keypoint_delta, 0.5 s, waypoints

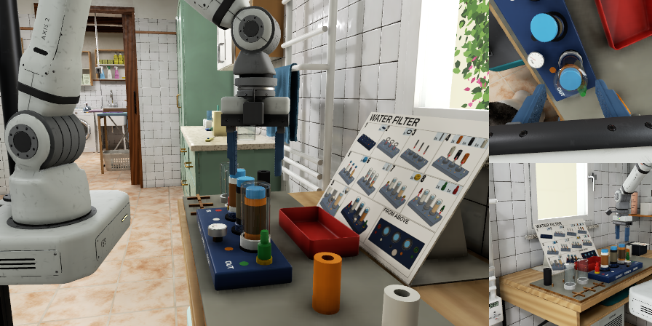R 19 124 636, 0 100 0, 99 0 -14, 66. Base. Camera 309, 0 18 98, 100 0 0

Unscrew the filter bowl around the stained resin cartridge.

R498548500500500499500500499 B500500500
